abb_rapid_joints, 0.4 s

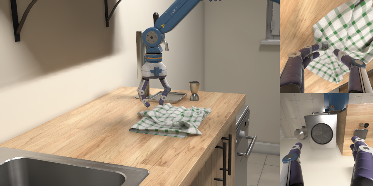R joints 165 1 84 -1 -79 -90, 533 -234 1334, 0 0 -100, 0 100 0, 126, tips 0 -75 146, 12 74 147, -12 74 147. L joints 121 29 73 -22 -44 29, 598 448 978, 2 2 -100, -77 -64 -3, 37, tips 0 28 145, 12 -26 147, -12 -26 147. Torso joints 838. Camera 76 1709 1340, 40 -88 -23, -91 -41 -4
T_ROB_R: MoveAbsJ [164.5,1.3,84.4,-1.3,-79.2,-90.3], vmax, fine, tool0;
T_ROB_R: g_MoveTo 126.1;
T_ROB_R: Set_thumb [0.0,-74.9,145.6];
T_ROB_R: Set_index [11.5,73.6,146.7];
T_ROB_R: Set_middle [-11.5,73.6,146.7];
T_ROB_L: MoveAbsJ [121.1,29.2,72.8,-21.6,-44.3,29.1], vmax, fine, tool0;
T_ROB_L: g_MoveTo 36.8;
T_ROB_L: Set_thumb [0.0,27.7,145.4];
T_ROB_L: Set_index [11.5,-26.3,146.7];
T_ROB_L: Set_middle [-11.5,-25.9,146.6];
Set_torso [838.4];

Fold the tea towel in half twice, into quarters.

T_ROB_L: MoveAbsJ [120.5,29.8,70.6,-19.6,-47.1,17.2], vmax, fine, tool0;
T_ROB_L: Set_thumb [0.0,27.6,145.4];
T_ROB_L: Set_index [11.5,-26.6,146.5];
T_ROB_L: Set_middle [-11.5,-26.0,146.2];
